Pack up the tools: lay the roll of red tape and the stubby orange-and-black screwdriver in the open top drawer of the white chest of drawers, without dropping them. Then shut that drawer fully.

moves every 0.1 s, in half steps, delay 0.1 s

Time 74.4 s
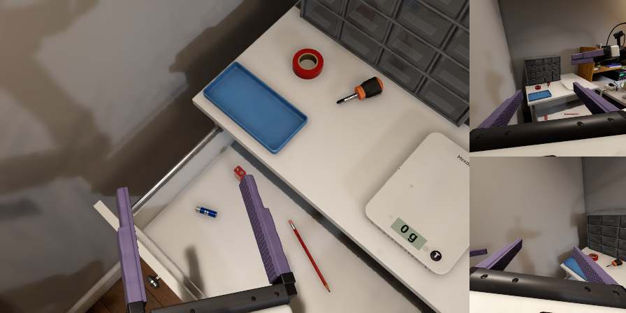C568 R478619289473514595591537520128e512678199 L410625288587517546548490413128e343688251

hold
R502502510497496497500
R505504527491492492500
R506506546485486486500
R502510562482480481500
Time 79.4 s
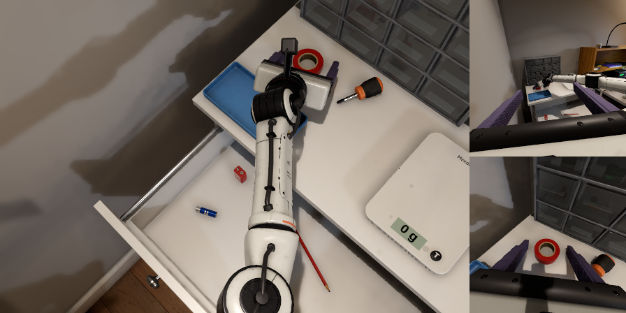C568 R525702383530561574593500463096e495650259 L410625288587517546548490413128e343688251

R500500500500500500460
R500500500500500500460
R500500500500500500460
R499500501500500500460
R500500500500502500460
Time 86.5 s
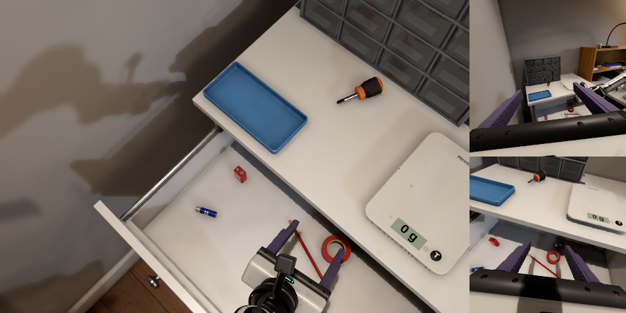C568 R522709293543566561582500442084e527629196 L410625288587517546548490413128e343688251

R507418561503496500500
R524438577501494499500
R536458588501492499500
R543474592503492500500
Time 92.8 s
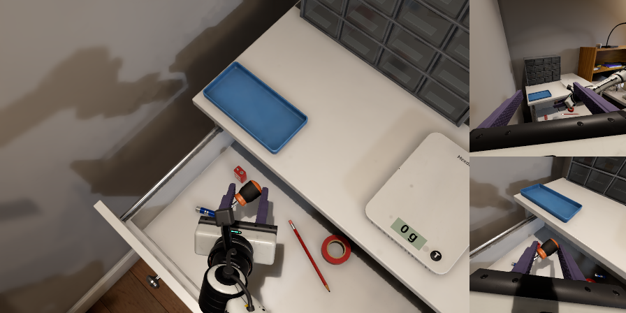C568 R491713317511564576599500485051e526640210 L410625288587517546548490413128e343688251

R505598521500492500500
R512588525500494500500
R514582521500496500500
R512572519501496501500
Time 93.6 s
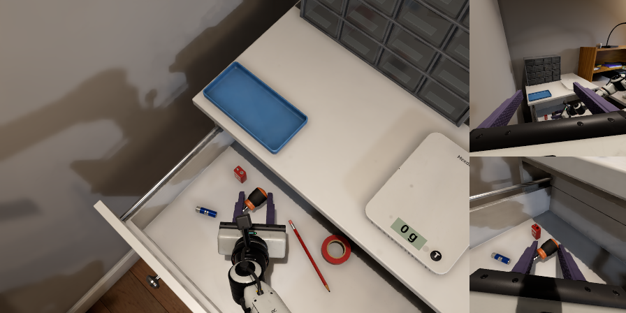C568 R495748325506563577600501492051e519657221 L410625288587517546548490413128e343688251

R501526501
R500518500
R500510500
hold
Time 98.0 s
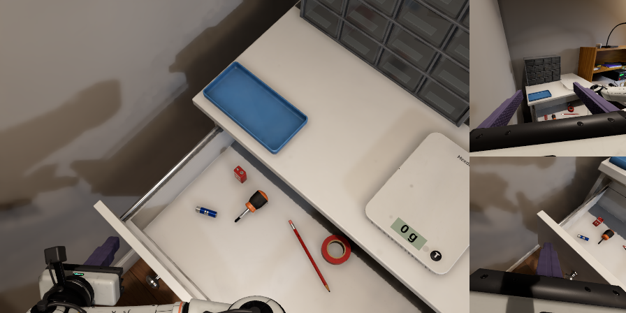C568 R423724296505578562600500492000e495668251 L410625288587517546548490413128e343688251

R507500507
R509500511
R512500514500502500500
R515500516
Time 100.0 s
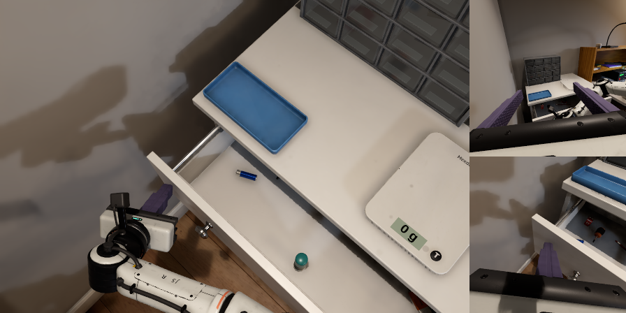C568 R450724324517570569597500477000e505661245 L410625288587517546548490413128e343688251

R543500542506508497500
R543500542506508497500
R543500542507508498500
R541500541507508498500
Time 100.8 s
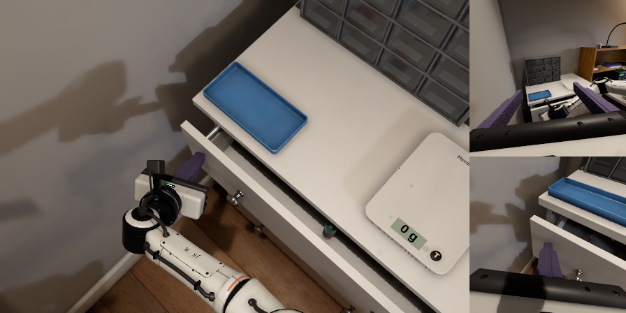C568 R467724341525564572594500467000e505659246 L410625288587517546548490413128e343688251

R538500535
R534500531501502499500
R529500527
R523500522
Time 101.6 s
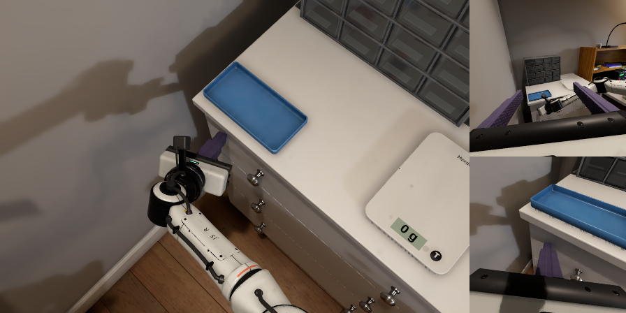C568 R478724352527563573594500465000e504659247 L410625288587517546548490413128e343688251

hold
hold
hold
hold
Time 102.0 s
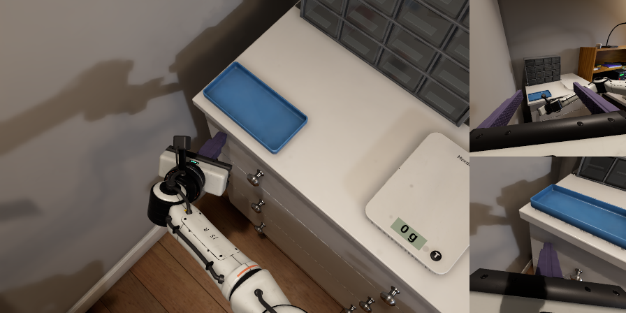C568 R478724352527563573594500465000e504659247 L410625288587517546548490413128e343688251

R487498488500500500528
R468492470500500500540
R453480454500500500540
R451466449501500499540
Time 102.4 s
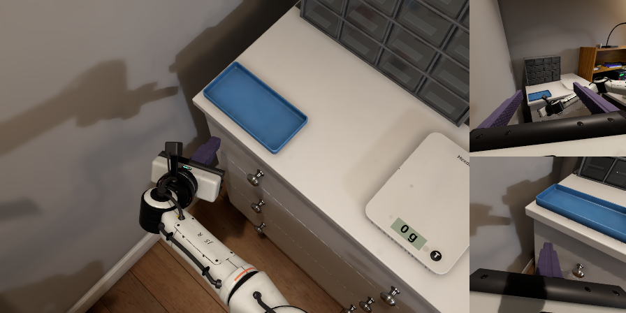C568 R473723347527563573593500465000e505659247 L410625288587517546548490413128e343688251

R456460456500500500540
R463460466500500500540
R472466474500500500540
R481474479500500500540
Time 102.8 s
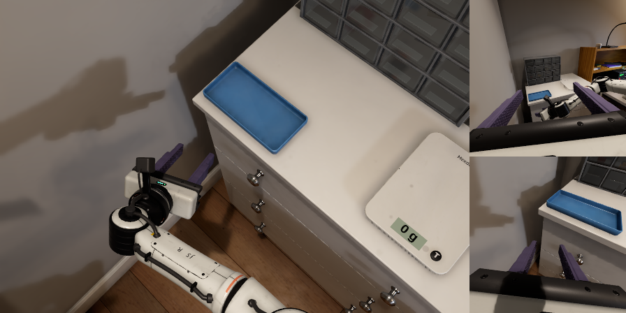C568 R465715339527563573594500465057e506658246 L410625288587517546548490413128e343688251

R488486489500500500540
R497496497500500500531
hold
R500500500
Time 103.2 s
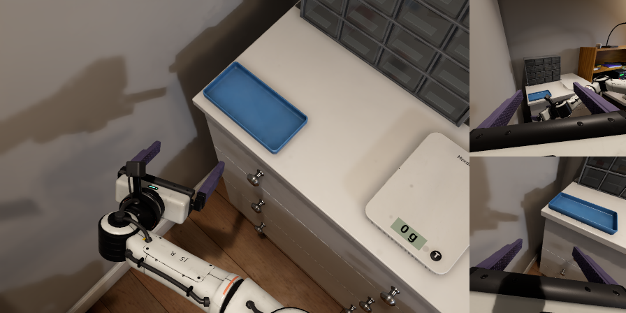C568 R462712336527563573594500465128e506657246 L410625288587517546548490413128e343688251

hold
hold
hold
hold
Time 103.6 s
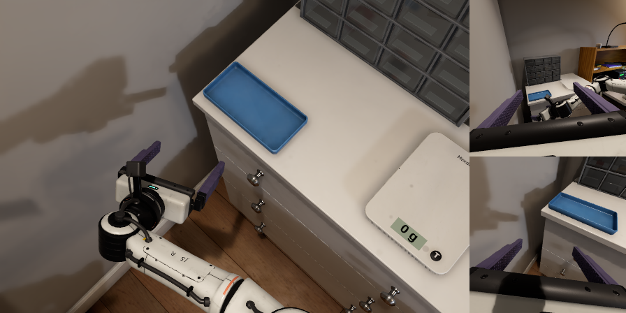C568 R462712336527563573594500465128e506657246 L410625288587517546548490413128e343688251

hold
hold
hold
hold
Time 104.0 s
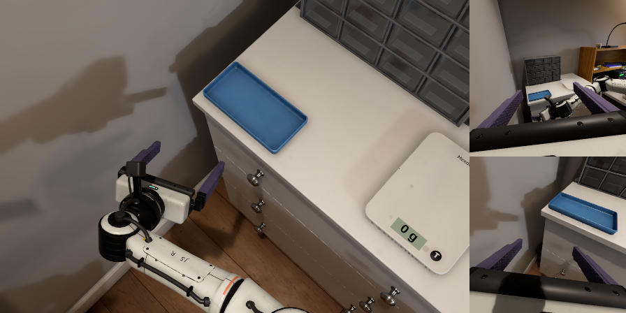C568 R462712336527563573594500465128e506657246 L410625288587517546548490413128e343688251

done
